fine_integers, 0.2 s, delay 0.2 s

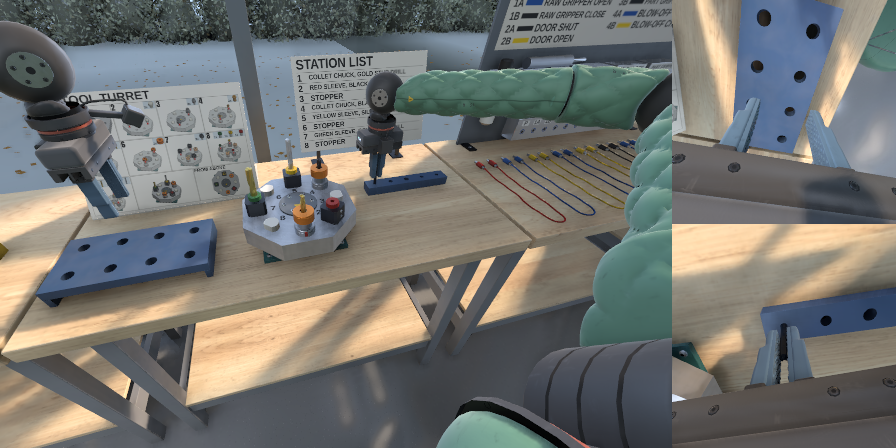R 708 -420 63, 0 0 -100, -9 -100 0, 9. L 650 152 175, 1 0 -100, -99 17 -1, 51. Base. Camera 138 -37 458, 69 -31 -65, -41 -91 0
70821,-41975,6258,31377,-1425,60,879,65044,15229,17485,-20256,23951,-54,5079,0,0,0

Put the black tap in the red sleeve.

70803,-42012,6957,31397,-1433,2,0,65055,15226,17476,-20255,23950,-52,5079,-1,-2,2
